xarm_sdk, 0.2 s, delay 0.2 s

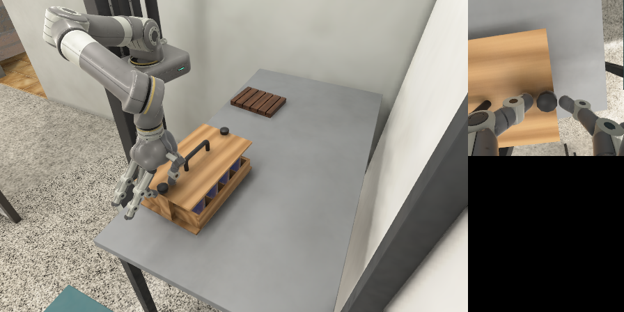R 605 -376 143, 0 0 -100, -3 -100 0, 38, tips 0 -32 176, 30 121 160, 0 30 178, -30 121 160. Base. Camera 1117 -679 741, -49 57 -66, 76 65 0
arm.set_servo_cartesian([604.7, -375.8, 142.7, 179.8, 0.2, -2.0])
arm.set_gripper_position(214)
arm.move_thumb(0.0, -31.6, 175.5)
arm.move_index(30.3, 121.4, 159.7)
arm.move_middle(0.0, 30.0, 178.5)
arm.move_ring(-30.3, 120.9, 160.4)
base.move(0.0, 0.0, 0.0)

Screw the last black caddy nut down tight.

arm.set_servo_cartesian([604.6, -376.4, 142.9, 179.8, 0.2, 43.2])
arm.move_thumb(0.0, -31.4, 175.4)
arm.move_index(30.3, 123.9, 157.4)
arm.move_middle(0.0, 30.1, 178.4)
arm.move_ring(-30.3, 124.2, 156.9)
